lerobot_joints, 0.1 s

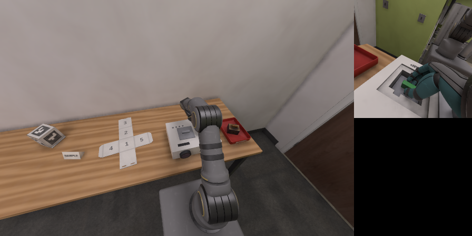R joints 7 45 2 81 156 -94 11, 426 -133 87, -3 -43 -90, -100 1 3, 14, tips 13 25 104, 21 53 105, 6 50 105. Torso joints 571. Base. Camera 19 140 694, 68 -16 -72, -23 -97 0
{"j1.pos": 6.6, "j2.pos": 44.6, "j3.pos": 2.1, "j4.pos": 81.5, "j5.pos": 155.9, "j6.pos": -94.0, "j7.pos": 11.4, "grip.pos": 17, "thumb_x.pos": 12.6, "thumb_y.pos": 25.1, "thumb_z.pos": 104.3, "index_x.pos": 20.8, "index_y.pos": 52.7, "index_z.pos": 105.5, "middle_x.pos": 5.6, "middle_y.pos": 50.0, "middle_z.pos": 104.8, "t1.pos": 570.8, "forward.pos": 0.0, "left.pos": 0.0, "turn_left.pos": 0.0}

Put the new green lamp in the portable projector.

{"j1.pos": 6.5, "j2.pos": 44.3, "j3.pos": 2.1, "j4.pos": 81.9, "j5.pos": 155.9, "j6.pos": -93.7, "j7.pos": 11.5, "grip.pos": 20, "thumb_x.pos": 12.8, "thumb_y.pos": 25.4, "thumb_z.pos": 104.2, "index_x.pos": 20.8, "index_y.pos": 53.1, "index_z.pos": 105.5, "middle_x.pos": 4.6, "middle_y.pos": 55.1, "middle_z.pos": 105.7, "t1.pos": 570.6, "forward.pos": -0.1, "left.pos": -0.1, "turn_left.pos": 0.0}
